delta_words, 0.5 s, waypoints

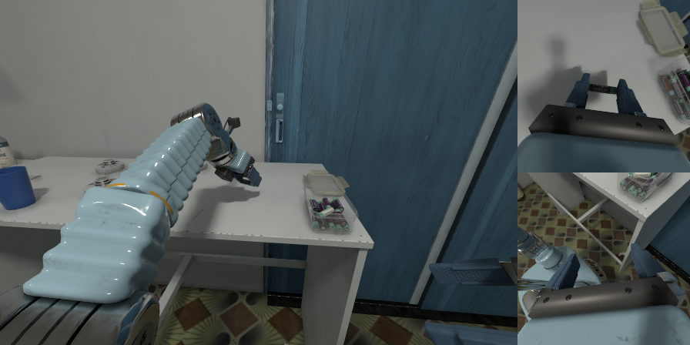R 237 245 172, -57 63 53, 65 -4 76, 94. L -30 213 500, 38 72 59, 84 0 -54, 49. Camera 1198, 0 36 93, 100 0 0

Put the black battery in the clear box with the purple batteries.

R right 0 tipaway 0 L right 156 up 32 near 51 tipaway 1 cw 34 tipright 2 close 10
